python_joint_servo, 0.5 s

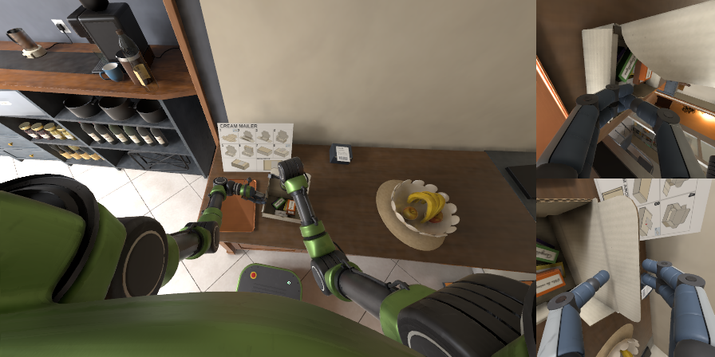R joints -30 10 100 -3 -105 30, 572 -1 235, 72 0 -70, 70 -1 72, 45, tips 0 -32 145, 12 31 147, -12 31 147. L joints 14 12 51 85 -102 63, 480 101 91, 1 -78 -63, 1 -63 78, 0, tips 0 0 141, 12 2 144, -12 2 144. Torso joints 810. Base. Camera 100 13 970, 50 9 -86, 18 -98 0
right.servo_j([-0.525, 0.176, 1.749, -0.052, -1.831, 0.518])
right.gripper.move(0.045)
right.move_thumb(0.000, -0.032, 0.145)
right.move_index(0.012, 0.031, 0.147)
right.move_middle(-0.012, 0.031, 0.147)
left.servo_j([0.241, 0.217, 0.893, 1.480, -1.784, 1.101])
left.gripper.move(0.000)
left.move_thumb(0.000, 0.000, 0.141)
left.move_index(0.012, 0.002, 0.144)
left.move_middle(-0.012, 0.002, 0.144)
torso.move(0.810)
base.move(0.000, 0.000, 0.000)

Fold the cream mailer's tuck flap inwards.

right.servo_j([-0.524, 0.178, 1.746, -0.052, -1.831, 0.518])
right.gripper.move(0.027)
right.move_thumb(0.000, -0.022, 0.145)
right.move_index(0.012, 0.021, 0.147)
right.move_middle(-0.012, 0.021, 0.147)
left.servo_j([0.241, 0.268, 0.751, 1.461, -1.775, 1.010])
left.move_thumb(0.000, -0.020, 0.128)
left.move_index(0.012, 0.019, 0.133)
left.move_middle(-0.012, 0.019, 0.133)
